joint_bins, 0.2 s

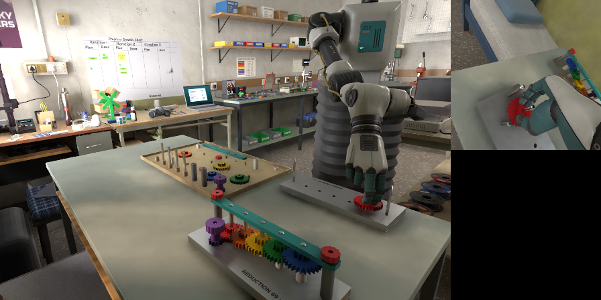R joints 45 -11 48 -17 -61 18, 659 -128 873, -8 3 -100, 99 -14 -9, 18, tips 15 29 124, 24 61 125, 6 61 125, -10 43 56, -22 42 51. Torso joints 405. Base. Camera 1259 -332 1160, -93 -19 -30, -20 98 -3

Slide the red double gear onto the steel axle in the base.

128 128 125 128 131 129 8 128 128 128 128 128 128 128 128 128 128 128 128 128 128 128 128 128 128 128
